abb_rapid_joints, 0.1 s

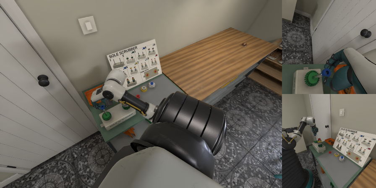R joints -1 25 129 40 -88 -12, 396 -242 191, 0 0 -100, 84 55 0, 16, tips 15 32 124, 24 64 126, 6 63 125, -10 43 56, -22 41 51. Torso joints 455. Base. Head -57 52. Camera 31 -67 750, 33 -51 -79, -84 -54 0
MoveAbsJ [-0.8,25.4,128.7,39.6,-87.7,-12.2], vmax, fine, tool0;
g_MoveTo 16.3;
Set_thumb [14.9,32.3,124.1];
Set_index [23.6,64.3,125.7];
Set_middle [6.4,63.1,124.6];
Set_ring [-10.0,43.2,55.8];
Set_little [-21.7,41.5,51.0];
Set_torso [455.3];
Set_base [0.0,0.0,0.0];
Set_head [-57.2,52.2];

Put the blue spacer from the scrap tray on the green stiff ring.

MoveAbsJ [-1.0,24.8,128.1,39.1,-87.2,-12.9], vmax, fine, tool0;
g_MoveTo 1.5;
Set_thumb [15.8,40.2,122.1];
Set_index [22.9,59.5,124.4];
Set_middle [6.3,60.8,124.1];
Set_ring [-10.1,43.4,55.6];
Set_little [-21.4,41.5,51.0];
Set_base [0.2,-0.1,0.0];
Set_head [-57.0,52.2];
